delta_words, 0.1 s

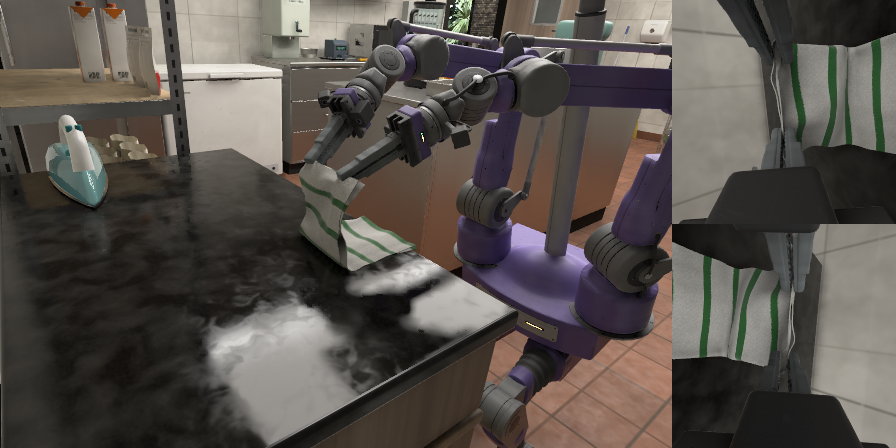R -27 201 686, -49 56 -67, -47 -82 -34, 9. L 25 200 610, -81 46 -37, 38 88 27, 3. Camera 1140, 2 42 91, 100 -4 0

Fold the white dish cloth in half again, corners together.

R left 14 up 2 near 12 tipaway 0 close 2 L left 15 up 2 near 12 tipaway 0 open 1
